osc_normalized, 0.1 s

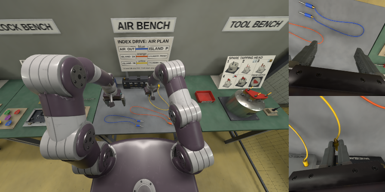R 545 -58 72, 24 7 -97, -29 96 0, 12. L 377 172 200, 0 0 -100, 0 100 0, 94. Base. Camera 16 -2 783, 58 -2 -81, -3 -100 0

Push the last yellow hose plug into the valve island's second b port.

[0.094, 0.025, -0.014, 0.001, 0.000, -0.113, 0.99, -0.002, 0.002, 0.000, 0.000, 0.000, 0.000, -1.00, 0.000, 0.000, 0.000]
